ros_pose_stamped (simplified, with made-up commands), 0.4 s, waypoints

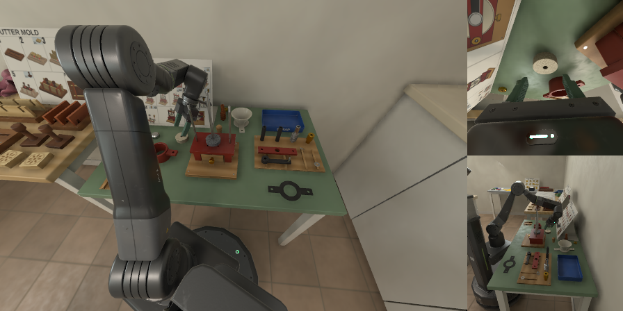R 338 -425 61, 24 49 -84, -90 43 0, 71. Base. Head -61 50. Camera -133 -69 526, 31 -56 -77, -88 -48 0
pose: {position: {x: 0.3384, y: -0.4252, z: 0.0615}, orientation: {x: -0.514, y: 0.810, z: 0.150, w: 0.240}}
gripper: {position: 0.0711}
base: {forward: 0.0000, left: 0.0000, turn_left: 0.000}
head: {pan: -1.066, tilt: 0.880}

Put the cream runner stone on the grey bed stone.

pose: {position: {x: 0.3358, y: -0.4227, z: 0.0180}, orientation: {x: -0.514, y: 0.810, z: 0.150, w: 0.240}}
base: {forward: -0.0001, left: -0.0002, turn_left: 0.000}
